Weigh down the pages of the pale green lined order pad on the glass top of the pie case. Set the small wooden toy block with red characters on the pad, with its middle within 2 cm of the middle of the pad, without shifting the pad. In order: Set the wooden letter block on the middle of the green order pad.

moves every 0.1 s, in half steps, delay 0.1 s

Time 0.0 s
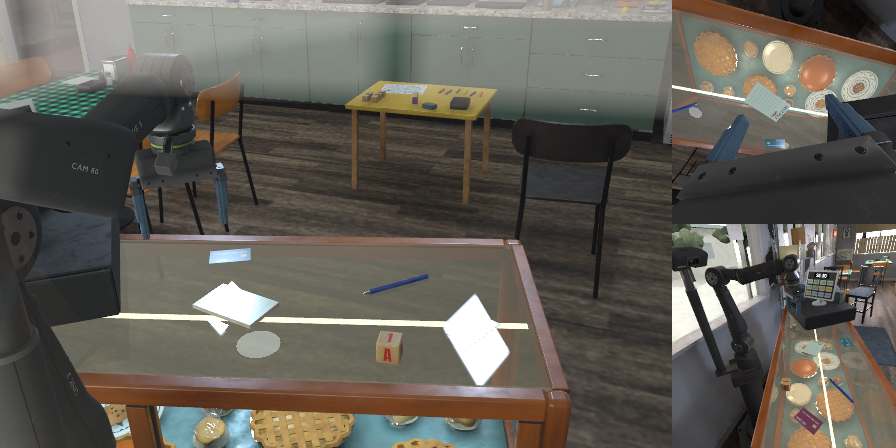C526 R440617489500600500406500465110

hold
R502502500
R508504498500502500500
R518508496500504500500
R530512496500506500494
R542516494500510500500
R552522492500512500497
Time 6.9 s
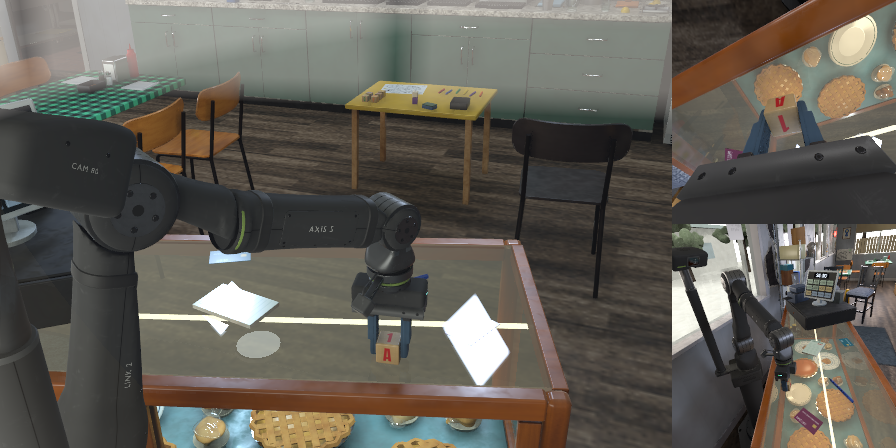C526 R518667473500600500403500525037

R496476504
R490468506
R482464512
R468462518
R460462524
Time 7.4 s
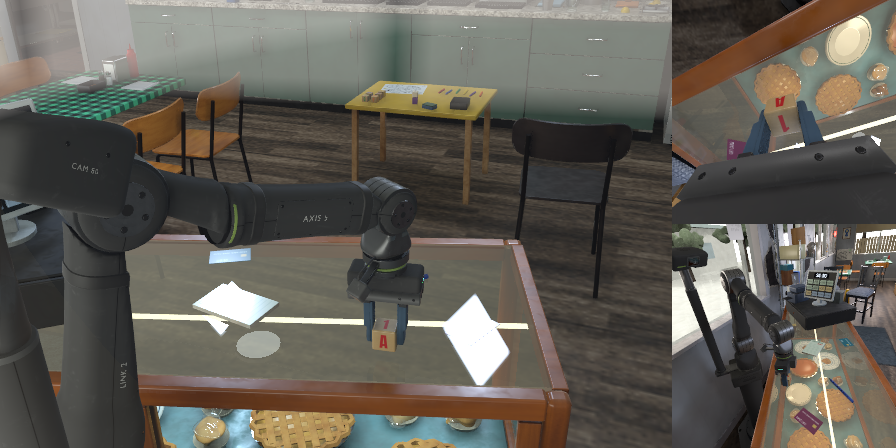C526 R514659475500600500403500525037

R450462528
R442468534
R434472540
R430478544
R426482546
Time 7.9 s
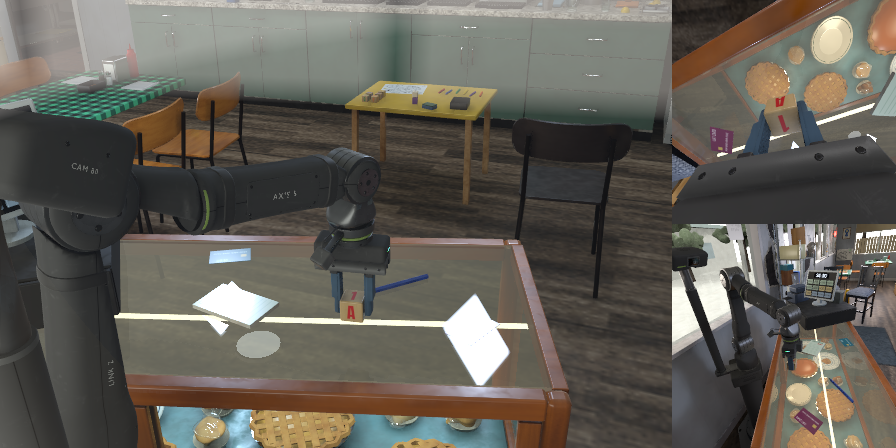C526 R501652483500600500403500525037

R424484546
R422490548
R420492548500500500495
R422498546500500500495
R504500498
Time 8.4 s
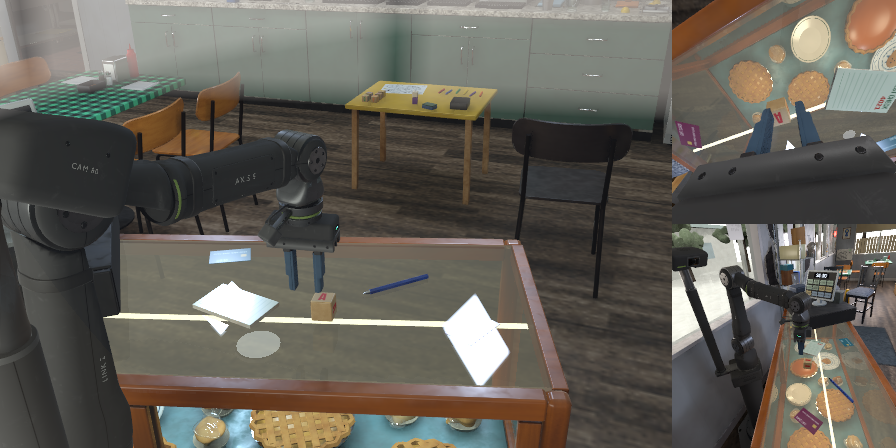C526 R479649497501600500403501525032

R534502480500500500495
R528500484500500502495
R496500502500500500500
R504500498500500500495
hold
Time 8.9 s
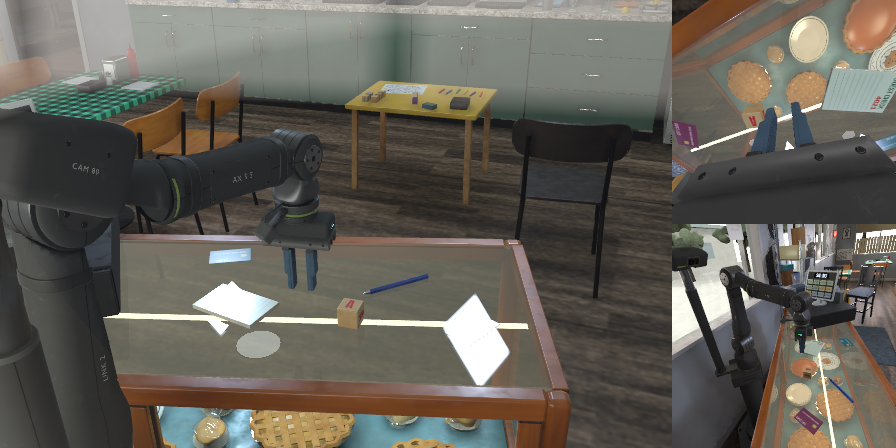C526 R483649494501600500403501525017

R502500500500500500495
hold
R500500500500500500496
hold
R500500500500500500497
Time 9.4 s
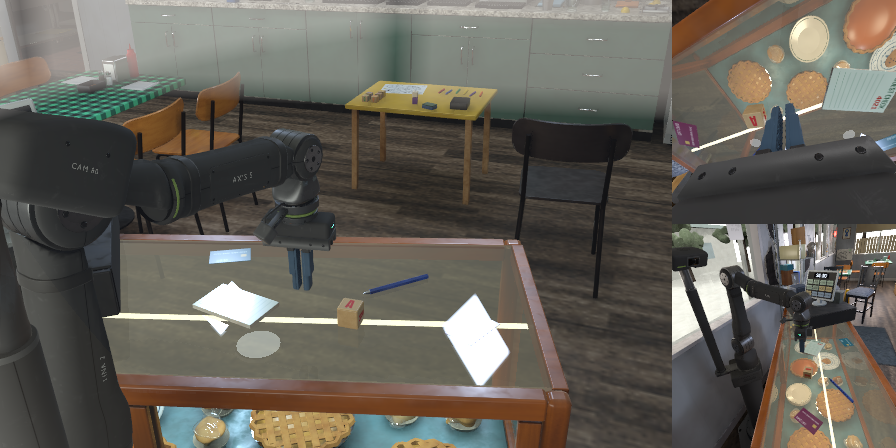C526 R483649494501600500403501525007

hold
R500500500500500500540
R502500500500500500540
R504500502500502500540
R510500502500502500540
R516500502500504500540
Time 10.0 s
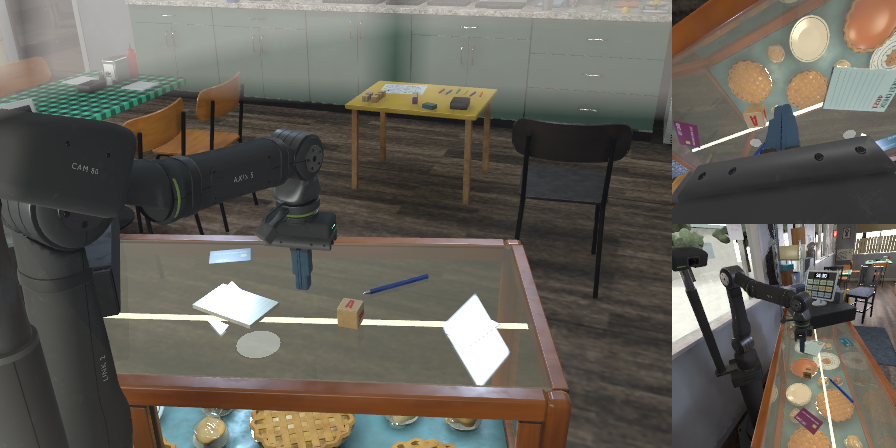C526 R485649494501600500404501526032

R522498504500506500540
R526498506500506500526
R532498506500506500500
R536498506500506500500
R538500508500506500500
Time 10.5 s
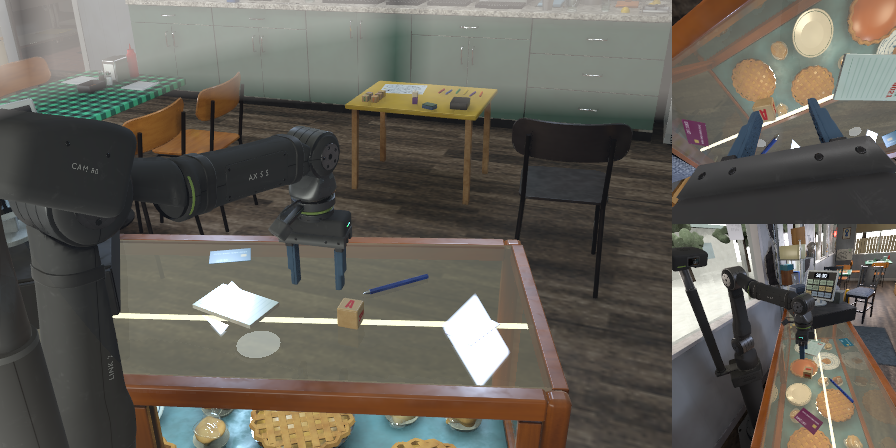C526 R492648496500600500405500531066

R540504510500506500500
R542510510500506500500
R538518508
R528530508500504498500
R520540506
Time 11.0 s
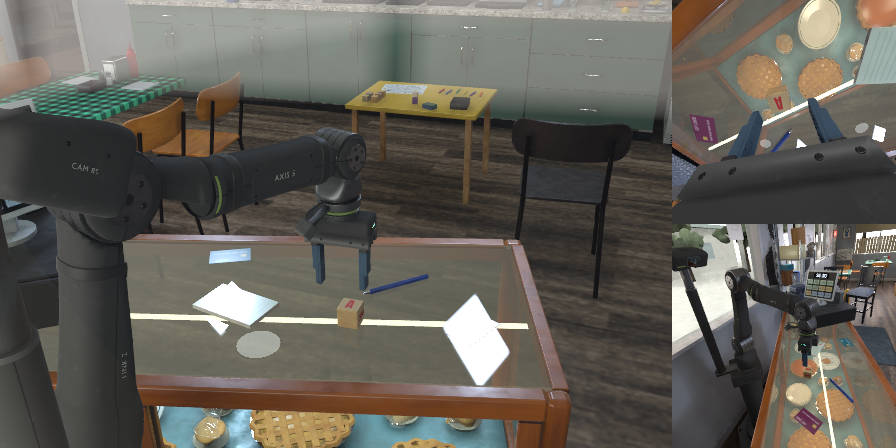C526 R502653498500600499407501536066

R512544502
R508542500
R504540500
R502536500
R500532500
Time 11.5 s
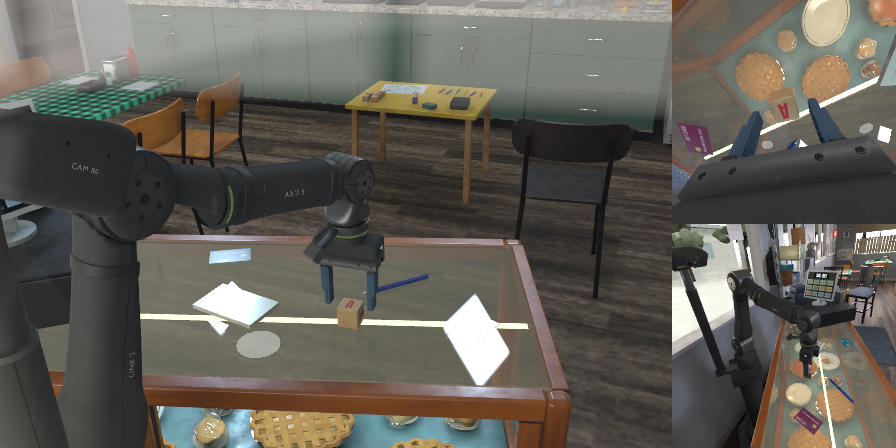C526 R503663498501600499407501536066

R500530500
R500526500
R502520500
R500512500
R500508500
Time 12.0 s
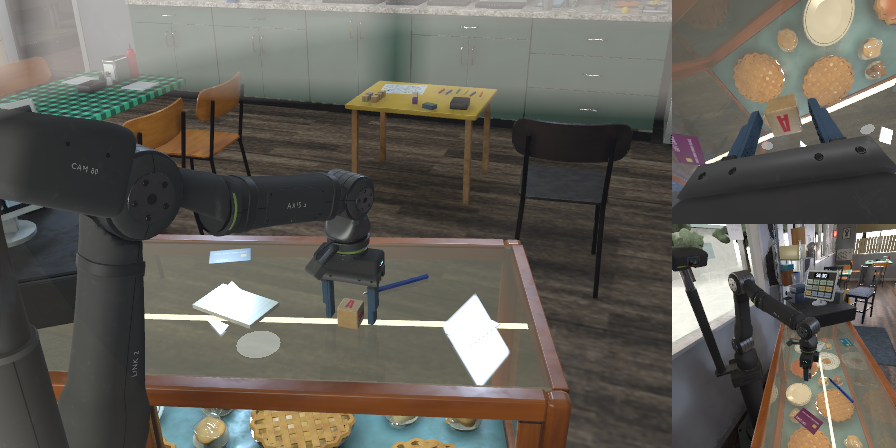C526 R504669498501600500407501536066

hold
hold
hold
R500500500500500500460
R500500500500500500460
R500500500500500500460
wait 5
R500500500500500500460
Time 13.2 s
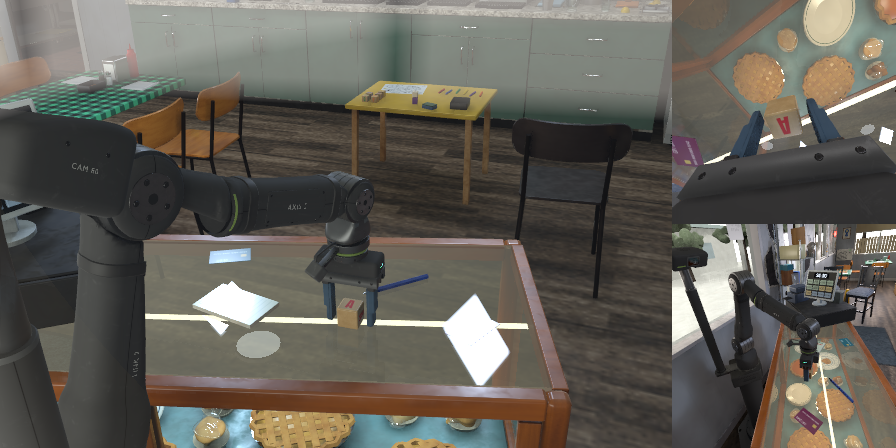C526 R503669498501600500407501536040

R500500500500500500460
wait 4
R500498500
R500494500
R496486500
R492482502
R486478506
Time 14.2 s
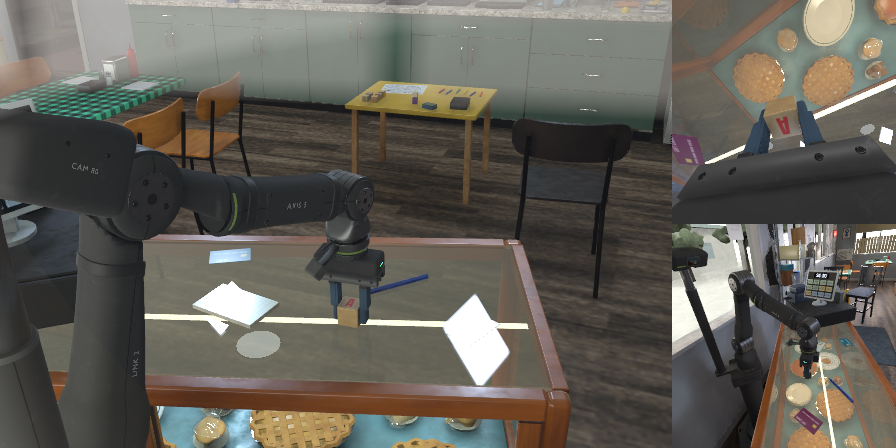C526 R503666498501600500407501536037

R480478508
R468478510
R462480510
R456482512
R452484514
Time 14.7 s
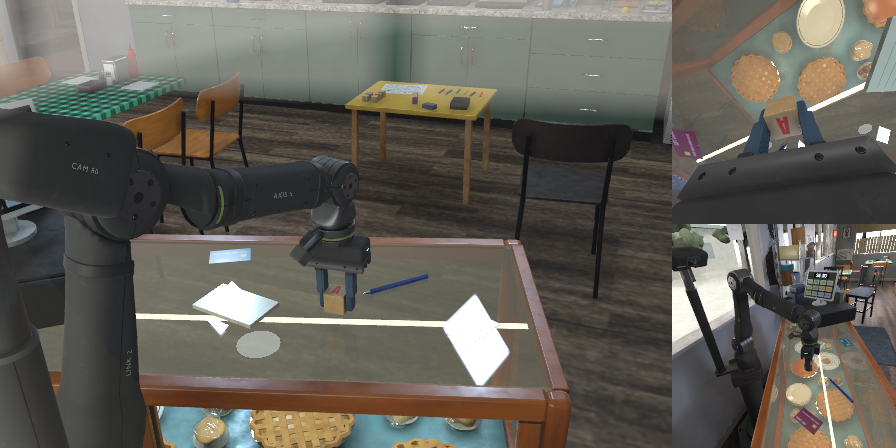C526 R495661501501600500407501536037

R444486518
R440488518
R438492518
R438494518
R436498518
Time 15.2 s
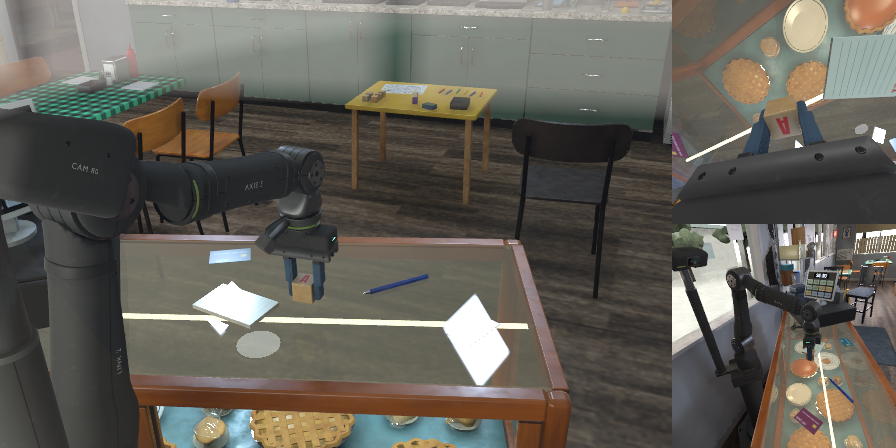C526 R479658506501600499407501536037

R436500518
R438500520
R442502520
R446504518
R448506516
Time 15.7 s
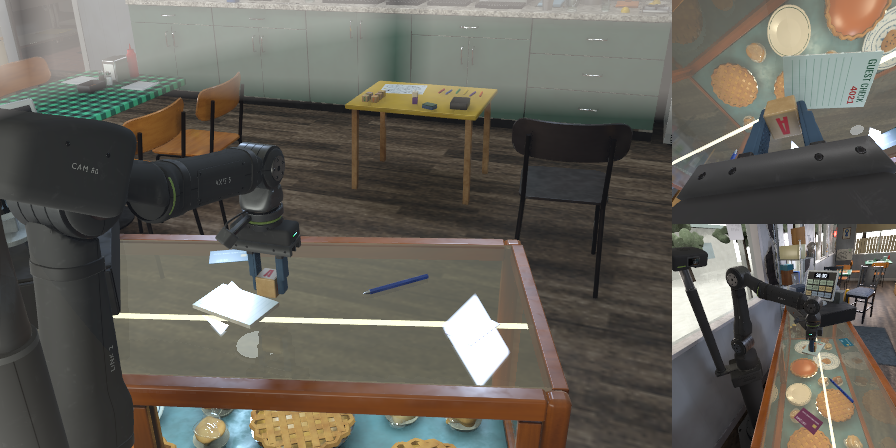C526 R465659510501600499407501536037

R450508514
R454510512
R462512510
R468514508
R476516506
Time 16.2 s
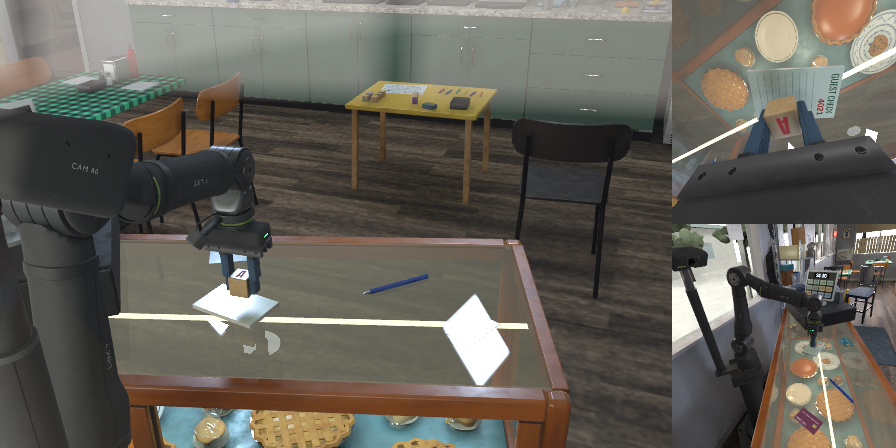C526 R454661513501600499407501536037

R484516504
R492512502
R496508502
hold
R500502500
